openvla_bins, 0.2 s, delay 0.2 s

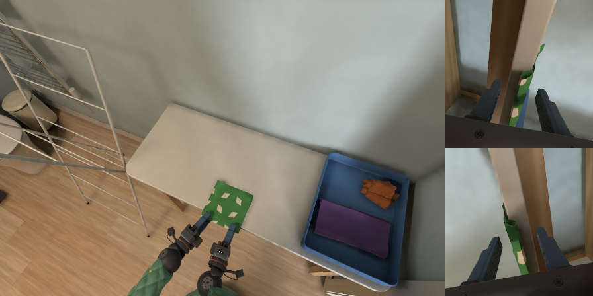R 39 321 918, 40 -74 55, 2 60 80, 50. L -60 286 949, 65 -62 45, -2 -60 -80, 50. Base. Camera 953, -8 -48 -87

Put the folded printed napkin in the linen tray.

128 127 125 129 128 128 98 127 127 125 129 129 128 97 128 128 128
